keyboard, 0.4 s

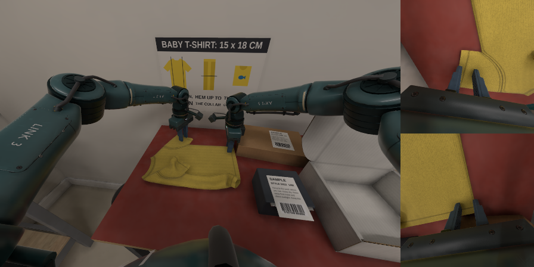R 128 407 429, 0 100 0, 7 0 100, 26. L -82 406 499, 0 100 0, -56 0 -83, 24. Base. Head 7 38. Camera 421, 0 61 79, 100 0 0

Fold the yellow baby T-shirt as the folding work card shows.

R> a1 f2 s3 x10 L> a2 f1 s3 x9
